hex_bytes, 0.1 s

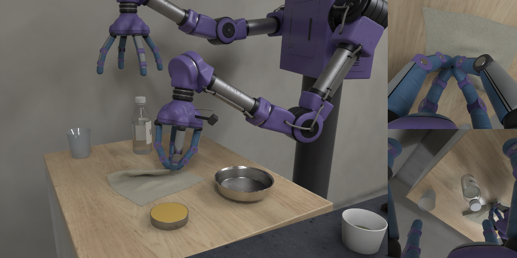R -219 126 1155, 0 100 0, 51 0 -86, 195, tips 0 -110 179, 109 0 179, 0 109 179, -109 0 179. L -57 362 857, -14 97 -19, 18 -17 -97, 6, tips 0 12 179, 13 1 179, 0 -13 179, -13 0 179. Camera 401, 0 29 96, 100 0 0

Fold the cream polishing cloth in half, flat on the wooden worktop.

8008008008008008000008008008008008008008008008008008008007D87EA7997ED7DB81AFFF800800800800800800800800800800800800
